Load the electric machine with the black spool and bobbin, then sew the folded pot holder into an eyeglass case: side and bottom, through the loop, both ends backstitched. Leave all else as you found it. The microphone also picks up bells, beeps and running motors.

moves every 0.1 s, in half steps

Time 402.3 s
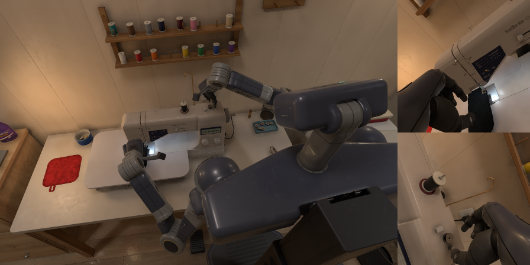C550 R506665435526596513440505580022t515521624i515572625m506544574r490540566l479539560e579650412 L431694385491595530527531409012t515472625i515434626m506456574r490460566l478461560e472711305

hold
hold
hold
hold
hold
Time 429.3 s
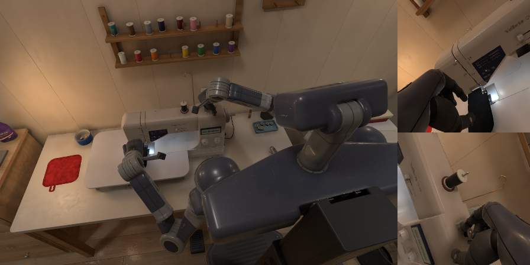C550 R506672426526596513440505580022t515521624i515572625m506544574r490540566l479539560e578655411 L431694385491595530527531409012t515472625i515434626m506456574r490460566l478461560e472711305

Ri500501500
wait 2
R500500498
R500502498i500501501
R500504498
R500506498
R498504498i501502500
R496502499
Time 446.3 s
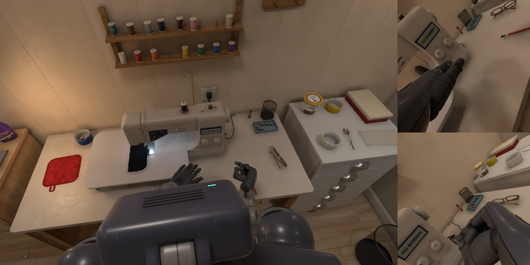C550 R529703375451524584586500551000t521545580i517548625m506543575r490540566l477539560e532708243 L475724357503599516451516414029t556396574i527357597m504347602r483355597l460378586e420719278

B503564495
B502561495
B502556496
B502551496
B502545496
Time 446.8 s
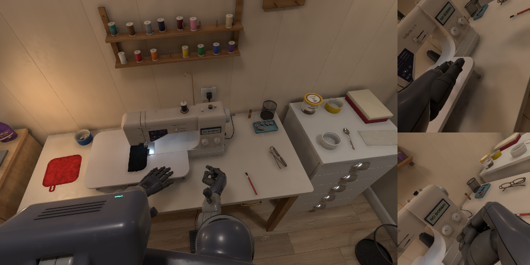C550 R499703371452524585587500549000t521545580i517548625m506543575r490540566l477539560e499708238 L445724354503599516450516415029t556396574i527357597m504347602r483355597l460378586e388719276

B502539497
B501531498
B501524498
B501516499
B500508499
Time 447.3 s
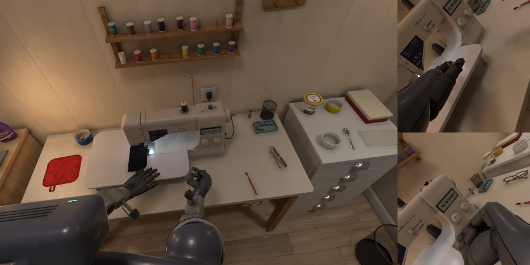C550 R487703369453524585588500548000t521545580i517548625m506543575r490540566l477539560e483708237 L432724353504599516449516415029t556396574i527357597m504347602r483355597l460378586e372719275

B503505500
B512510500
B523519500
B532528500
B539535500
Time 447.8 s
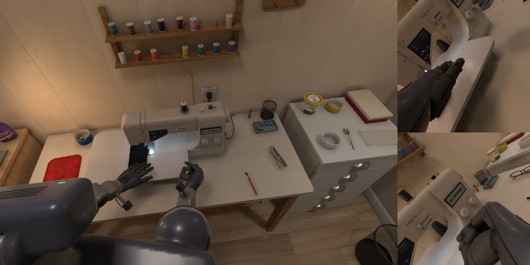C550 R476703379453524585587501549000t521545580i517548625m506543575r490540566l477539560e474708244 L421724363503599516449516415029t556396574i527357597m504347602r483355597l460378586e363719283

B544538500
B544537500
B540534500
B533529500
B524521500
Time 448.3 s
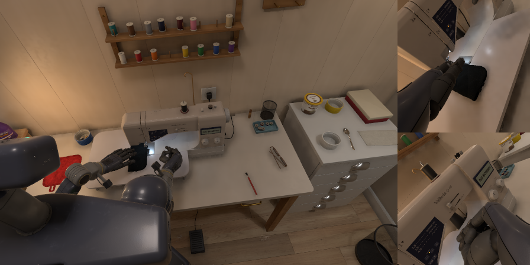C550 R454704399453524585588500548000t521545580i517548625m506543575r490540566l477539560e452708264 L399724383504599516449516415029t556396574i527357597m504347602r483355597l460378586e341719303

B514512500
hold
hold
hold
hold
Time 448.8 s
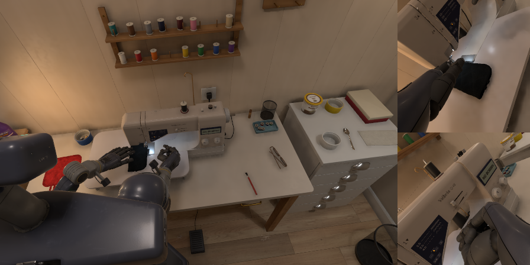C550 R453703399453524585588501548000t521545580i517548625m506543575r490540566l477539560e449708267 L399724383503599516449516415029t556396574i527357597m504347602r483355597l460378586e338719306

hold
hold
hold
hold
R498500504 L502506498
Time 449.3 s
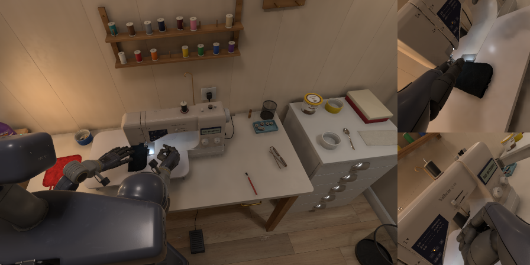C550 R452703400453524585587500548000t521545580i517548625m506543575r490540566l477539560e449708267 L398724384503599516449516415029t556396574i527357597m504347602r483355597l460378586e338719306

R491500511 L504514500
R488502517 L506520501
R488502519 L506522501
R486502521 L508526501
R483504522 L510528499500502500500
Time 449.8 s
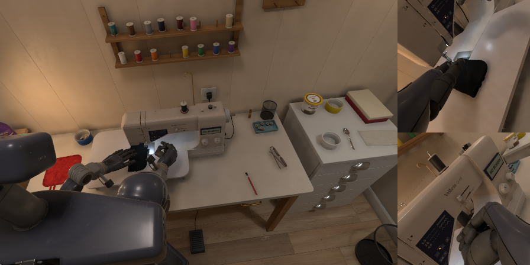C550 R449704406453524585588500548000t521545580i517548625m506543575r490540566l477539560e447711273 L400731385503599516449515415029t556396574i527357597m504347602r483355597l460378586e341720301

R484504520 L506526499
R484504518 L506524501
R486502515 L506520501
R491502513 L506514501
L504508498
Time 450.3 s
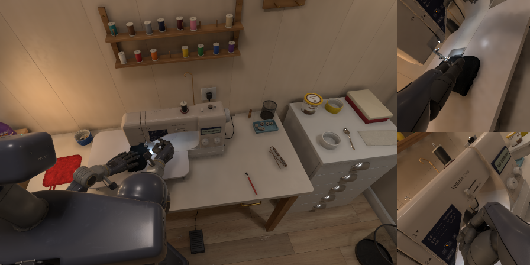C550 R445705411453524585588500548000t521545580i517548625m506543575r490540566l477539560e446714278 L401736385503599516448515416029t556396574i527357597m504347602r483355597l460378586e346721297

R498500500
hold
hold
hold
R500500502
hold
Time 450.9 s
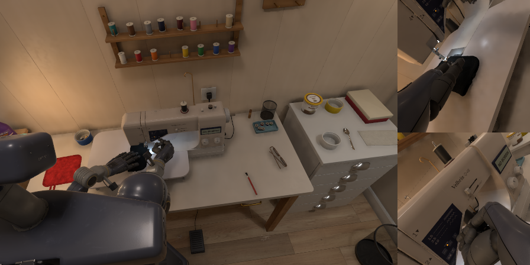C550 R445706411453524585587501548000t521545580i517548625m506543575r490540566l477539560e447714279 L401737385503599516448515416029t556396574i527357597m504347602r483355597l460378586e347721296

R500498502
R500496502
R500498502
R500500502
hold
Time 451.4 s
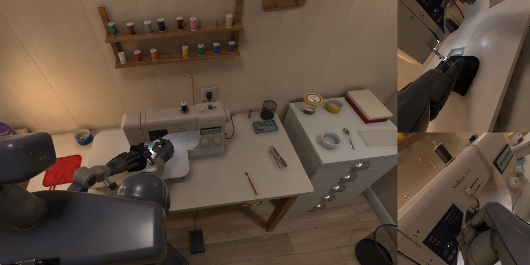C550 R445705412453524585588500548000t521545580i517548625m506543575r490540566l477539560e447715280 L401736385503599516448515416029t556396574i527357597m504347602r483355597l460378586e347721296

R500500500
R498500502
hold
R500498502
R500498504
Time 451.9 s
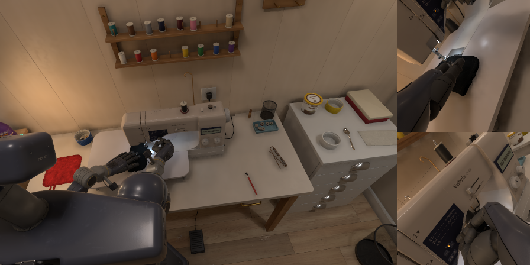C550 R445706412453524585588501548000t521544580i517547624m506543575r490540566l477539560e447715281 L401736385503599516448515416029t556396574i527357597m504347602r483355597l460378586e347721296

hold
R498498498i500502501
Ri500503501
hold
Ri499503501
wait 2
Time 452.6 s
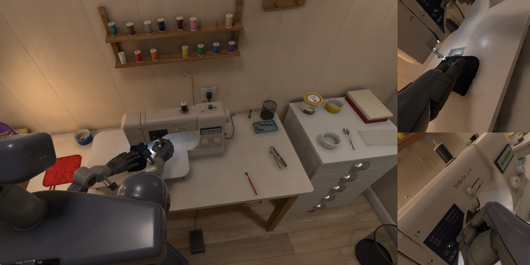C550 R445705412453524585587500548000t521544580i517547624m506543575r490540566l477539560e447715281 L401736385503599516448515416029t556396574i527357597m504347602r483355597l460378586e347721296

R501498492
R502498486i499503501
hold
Ri500499500
hold
R500500498
Ri500499500
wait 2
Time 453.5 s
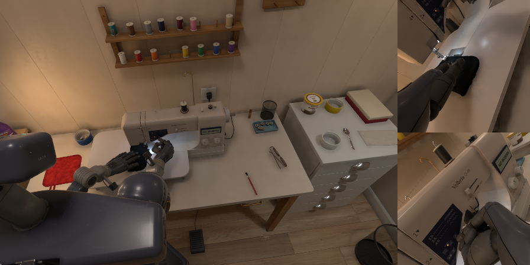C550 R445705411453524585588500548000t521544580i517547624m506543575r490540566l477539560e446714279 L401736385503599516448515416029t556396574i527357597m504347602r483355597l460378586e347721296

L500500498
L500502498
L500504498
L500504500
L500504500
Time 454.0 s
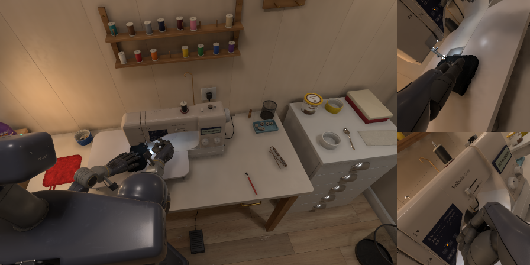C550 R445705411453524585588500548000t521544580i517547624m506543575r490540566l477539560e446714279 L401737385503599516448515416029t556396574i527357597m504347602r483355597l460378586e349721295

L498504498
L500504498
L500502498
hold
hold
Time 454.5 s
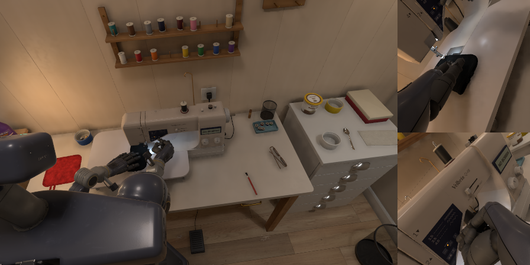C550 R445705411453524585588500548000t521544580i517547624m506543575r490540566l477539560e446714279 L401738385504599516448516416030t556396574i527357597m504346601r483355597l460378586e352721293

hold
hold
L498502496m500501501
hold
Lm500501502
hold
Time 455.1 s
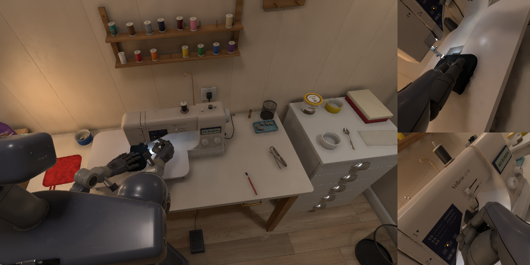C550 R445705411453524585588500548000t521544580i517547624m506543575r490540566l477539560e446714279 L401738385504599516448516416030t556396574i527357597m504346601r483355597l460378586e355721291

hold
Lm500502503
L500502498
L500504498m500501501
L496504498
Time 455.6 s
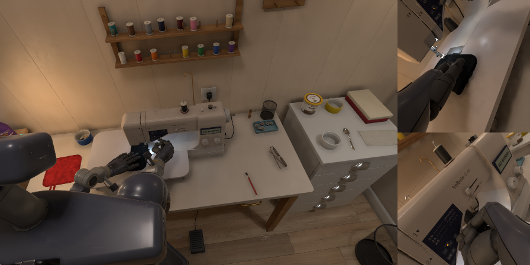C550 R445705411453524585588500548000t521544580i517547624m506543575r490540566l477539560e446714279 L401738385504599517448516416030t556396574i527357597m504346602r483355597l460378586e355721291

L492504495m500500499
L491504495
L489504495
L486504496m500500499
L486504496m500500499
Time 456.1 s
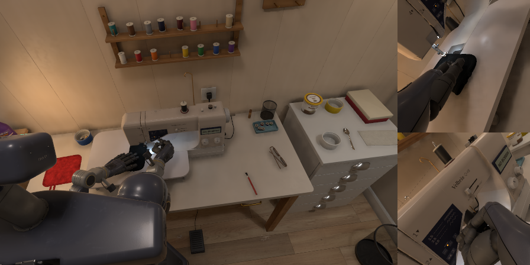C550 R445705411453524585588500548000t521544580i517547624m506543575r490540566l477539560e446714279 L399739385504598517448517416030t556396574i527356597m505345601r483355597l460378586e362721287

L484504496m499500498
L483504494m499500497
L483506494m499499496
L482504496m499500497
L480502496m500502500
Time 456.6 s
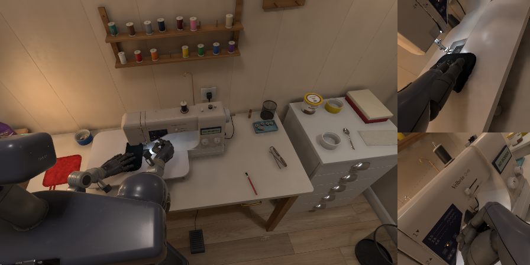C550 R445705411453524585587500548000t521544580i517547624m506543575r490540566l477539560e446714279 L394739384504599517448516416031t556396574i527355595m504344597r483355597l460378586e366720284

L480504496i499502502m500502502
L480504496i499502503m500502504
L480504496m500502505
L484504496i499503504m501504507r499501501
L484504496m501504506
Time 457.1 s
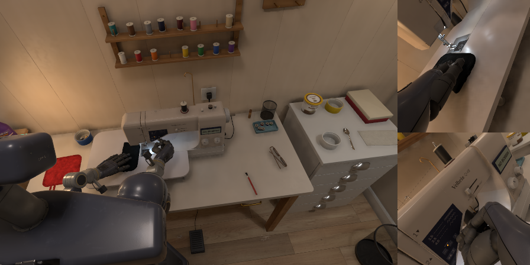C550 R445705411453524585587500548000t521544580i517547624m506543575r490540566l477539560e446714279 L390739384504598517448517416031t556396574i527355596m504344599r482355597l460378586e368719283

L485506494i499504504m500504506r500501501
L487506494m500505506
L488506497i500504504
L488506497m500506507
L490506497
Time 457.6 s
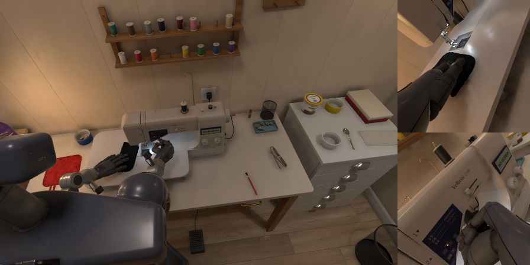C550 R445705411453524585587500548000t521544580i517547624m506543575r490540566l477539560e446714279 L387739384505598518448518416030t556396574i527357597m505345600r482355598l460378586e369719282

hold
Lm499506507
Lm499507507
hold
L502494498498500502500m499507507
L502488498494500503500
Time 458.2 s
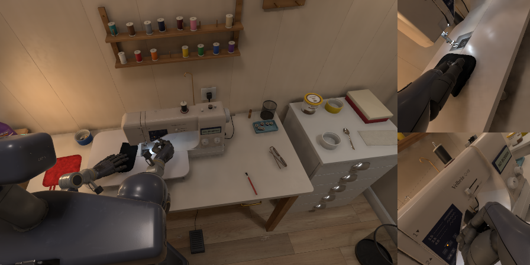C550 R445705411453524585588500548000t521544580i517547624m506543575r490540566l477539560e446714279 L387738384505598518448518416028t556396574i526358598m504347603r482355598l460378586e369719282

L506488499491500505500i500501501m500505506
L510492499i500498498m500503504
L520496500m500502502
L530500505i500498498
L537500510m501500500
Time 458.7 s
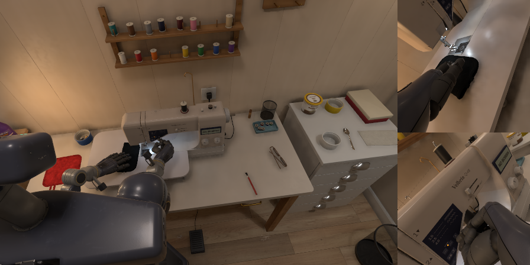C550 R445705411453524585587500548000t521544580i517547624m506543575r490540566l477539560e446714279 L391737384503599515448514416027t556396574i526357598m503350606r482355598l460378586e360721287

L543500513m501500499
L545502515m501499499
L545502515m501499499
L541500513m501499499
L533500512
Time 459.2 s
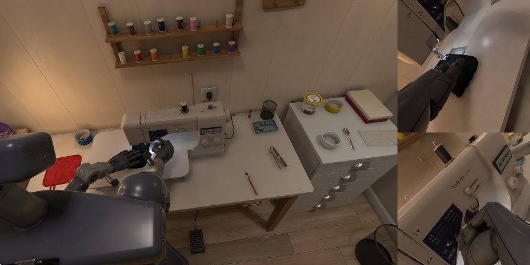C550 R445705411453524585588500548000t521544580i517547624m506543575r490540566l477539560e446714279 L403737389502599515448514416029t556396574i526357597m504348603r482355598l460378586e341720305

L527504509
L521508506
L513510506
Lm500501501
hold
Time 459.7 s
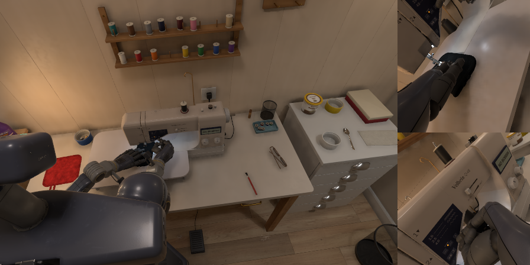C550 R445705411453524585588500548000t521544580i517547624m506543575r490540566l477539560e446714279 L408738391503599515448514416030t556396574i526356596m505346600r482355598l460378586e339719311

Li501500500
Lm500502503
hold
L498506498i500501501m500503504
L498508498i500501501
L500510498
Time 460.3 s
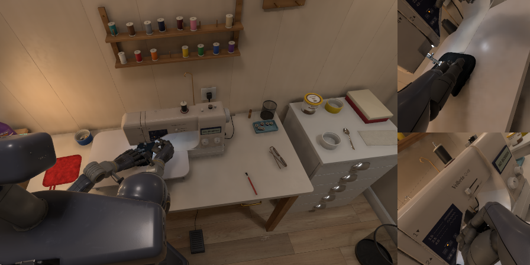C550 R445705411453524585588500548000t521544580i517547624m506543575r490540566l477539560e446714279 L408739391503599516448515416031t556396574i527356596m505345600r482355597l460378586e340719310

L500510498m500504505
L500500498500500500500i500502502
L498498498498500502500m500505506
Li501501502m500505505
hold
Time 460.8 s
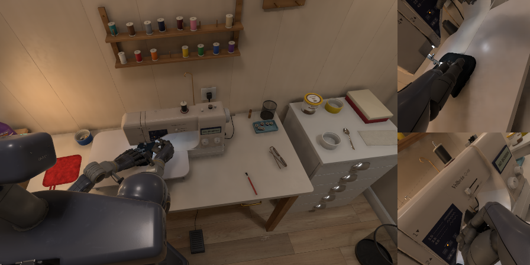C550 R445705411453524585588501548000t521544580i517547624m506543575r490540566l477539560e446714279 L408739392504599517448516416030t556396574i527357597m505346602r482355598l460378586e340719310

hold
Li500501500
L498502496496500502500i500500499
L495504493i499500500
L491504493
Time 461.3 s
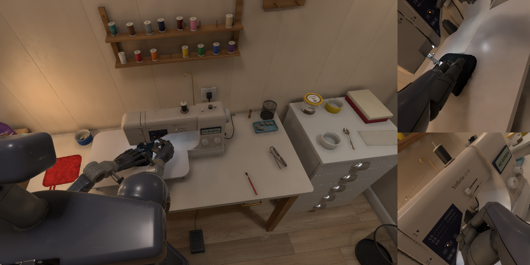C550 R445705411453524585588500548000t521544580i517547624m506543575r490540566l477539560e446714279 L408738391504599516448515416030t556396574i527357597m505346601r482355598l460378586e340719310

L489504493m500505505
L487504492
L485504492m500505506
L483504492
L481504492i500501500m499506507
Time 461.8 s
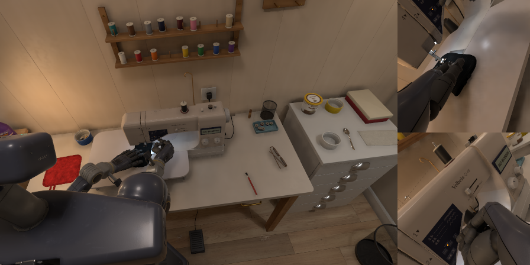C550 R445705411453524585587500548000t521544580i517547624m506543575r490540566l477539560e446714279 L405738390504599516448516416030t556396574i527356597m505346601r482355598l460378586e342720305

L481506492
L481506492496500504500i500501500
L479504490
L477504489m499507507
L477506489
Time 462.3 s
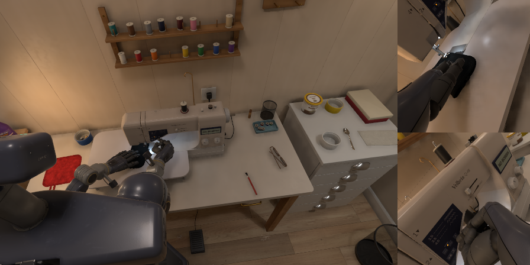C550 R445705411453524585587500548000t521544580i517547624m506543575r490540566l477539560e446714279 L399738388503599516448515416030t556396574i527357597m505346601r482355598l460378586e346721298

L475506487i500501501m498507507
L475506487
L477506489
L477506489i500500502
L477506489m499507508
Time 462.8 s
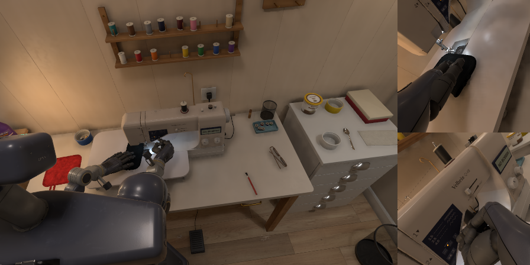C550 R445705411453524585588500548000t521544580i517547624m506543575r490540566l477539560e446714279 L394738386503599516448515416030t556396574i527357597m504346601r482355598l460378586e357721289

L479506490i500500501
L479504490m500507508
L481506490
L483506492
L483506492i500500499
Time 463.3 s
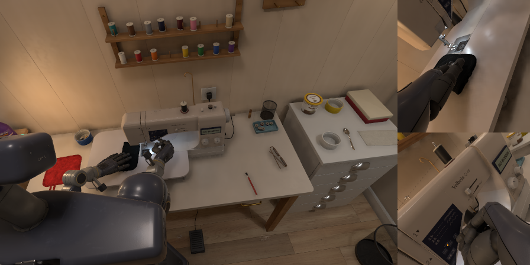C550 R445705411453524585587500548000t521544580i517547624m506543575r490540566l477539560e446714279 L390738385503599516448515416030t556396574i527356597m504346601r482355598l460378586e364720285

L485504492
L487504492m501508508
L489506495i501501499
Li501500498
Li500500498
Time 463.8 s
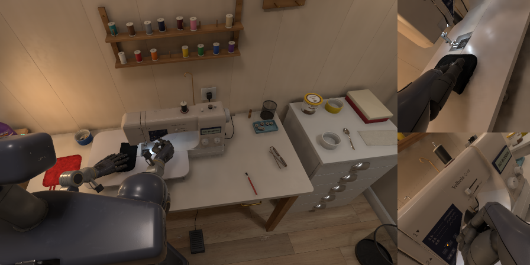C550 R445705411453524585588500548000t521544580i517547624m506543575r490540566l477539560e446714279 L387738384504599516448516416028t556396574i527358599m504347603r482355598l460378586e366720284

Li500500497
L500500500500500500500i500499495
L498496498498500500500i500496491m500506506
L496492496494500503500i500497496
L494488495i500499502m500503503
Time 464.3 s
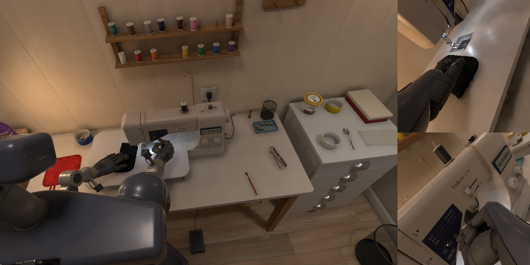C550 R445705411453524585587501548000t521544580i517547624m506543575r490540566l477539560e446714279 L387737384504599516448516416029t556396574i527355592m504350605r482355598l460378586e364720285

L496484496i500502505
L498480496m500500501
L498478498m500497497
L500484498m500496495
L500492500m500496496
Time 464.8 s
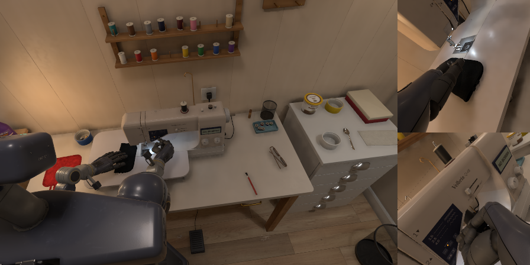C550 R445705411453524585587500548000t521544580i517547624m506543575r490540566l477539560e447714279 L386732384503599514448513416028t556396574i527357596m504349605r482355598l460378586e359721289

hold
Lm500499499
hold
L506500499
L512500499m500501500
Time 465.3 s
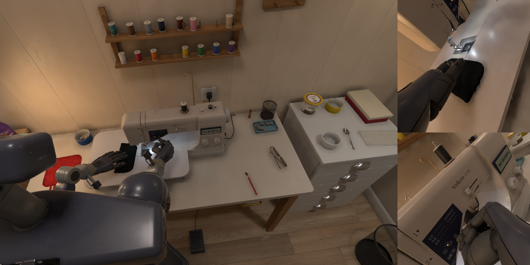C550 R445705411453524585588500548000t521544580i517547624m506543575r490540566l477539560e446714279 L387732384503599514448513416029t556396574i527357596m504349605r482355598l460378586e358721289

L516502500
L518502502m500501500
L522500504m500495494
L522500504502498498500
L524502505
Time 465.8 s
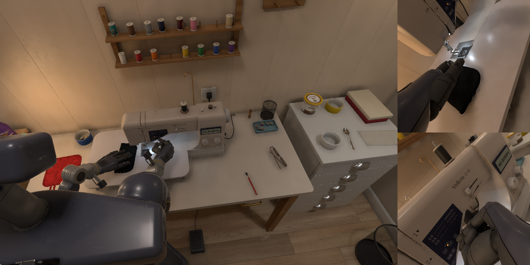C550 R445705411453524585588500548000t521544580i517547624m506543575r490540566l477539560e446714279 L392733385503599515448514416028t556396574i527357596m504350606r482355598l460378586e353722292

L526502505m500497496
L527500507502500500500m500501500
L529502507
L527502507m500496495
L527502507502500498500e474494533
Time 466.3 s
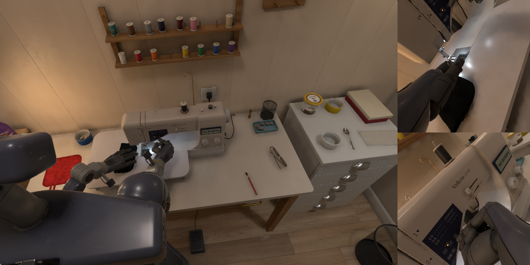C550 R445705411453524585588500548000t521544580i517547624m506543575r490540566l477539560e446714279 L399734387503599515449515415027t556396574i527357596m504353609r482355598l460378586e344721301

L525504509
L525504509
L523504509
L523506509m500501500
L519508506m500497496
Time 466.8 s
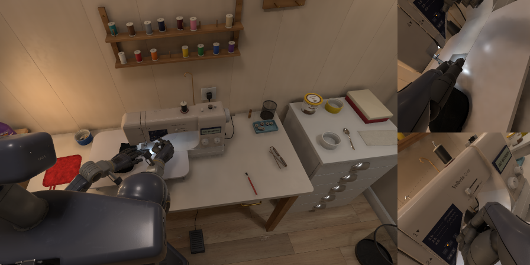C550 R445705411453524585588500548000t521544580i517547624m506543575r490540566l477539560e446714279 L406735390503599516449515416028t556396574i527357596m504350607r482355598l460378586e340719310

L512508503
L506510501
L502512498
L500510496
hold
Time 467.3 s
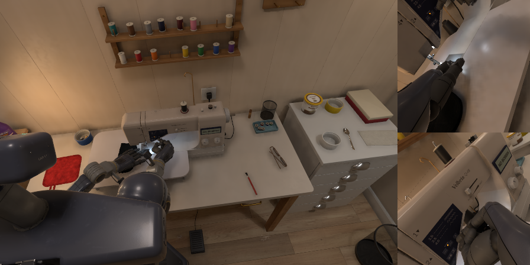C550 R445705411453524585588500548000t521544580i517547624m506543575r490540566l477539560e446714279 L408738391504599516449516416028t556396574i527357596m504350606r482355598l460378586e340719310

hold
Lm500497495
L500500498m500496495
L500502500m500496494
L500504500m500501500
L500504498m500501500
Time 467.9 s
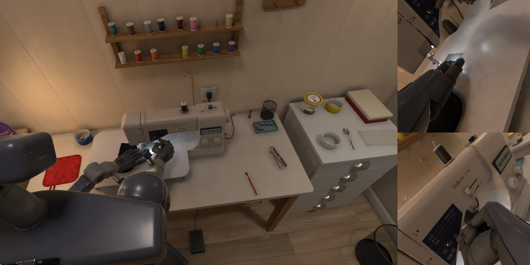C550 R445705411453524585588500548000t521544580i517547624m506543575r490540566l477539560e446714279 L408739391504599516449516416029t556396574i527357596m504348604r482355598l460378586e340719310

L500506498m500498497
L500508498m500497496
L500508498m500497496
L500496498m501498496
Lm501498496
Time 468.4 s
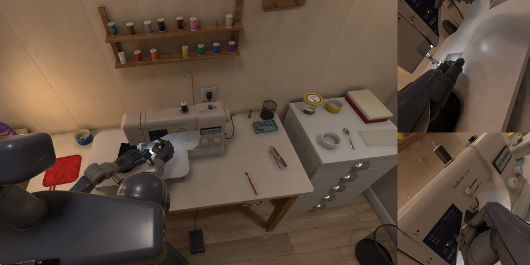C550 R445705411453524585587500548000t521544580i517547624m506543575r490540566l477539560e446714279 L408739391504598517449517416029t556396574i527357596m504348604r482355598l460378586e341719309

L500498500m501498495
L500500498500500500500m500498497
hold
Lm500500501
L498502498m500501501
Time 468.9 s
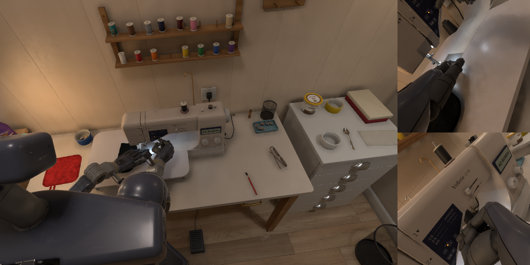C550 R445705411453524585588500548000t521544580i517547624m506543575r490540566l477539560e446714279 L408739391504599517449516416030t556396574i527357596m505346601r482355598l460378586e341719309

L500506500
L500508498
L500508498
L500510498m500501502
L500508496
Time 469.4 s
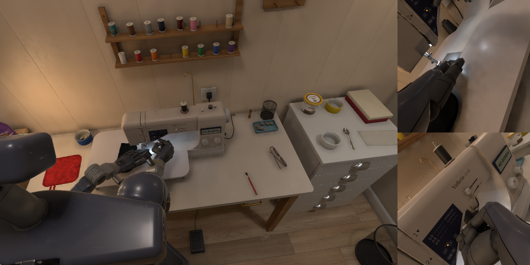C550 R445705411453524585587500548000t521544580i517547624m506543575r490540566l477539560e446714279 L408741391504598517449517416031t556396574i527356596m504345599r482355598l460378586e342720307

L499508492
L501508492i500501502
L501508492m500502503
L501508490i500502503
L501508488496502504500i500503503m501504504
